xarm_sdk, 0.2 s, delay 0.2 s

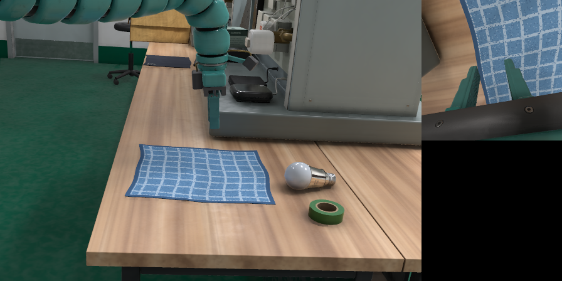R 785 -303 87, 10 -3 -99, -70 -71 -5, 37. Camera -44 -985 421, 73 60 -34, 66 -75 7
arm.set_servo_cartesian([785.1, -302.9, 87.4, -177.2, -5.6, -44.6])
arm.set_gripper_position(282)

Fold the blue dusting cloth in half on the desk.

arm.set_servo_cartesian([785.3, -261.9, 76.7, -177.8, -2.2, -47.4])
arm.set_gripper_position(220)
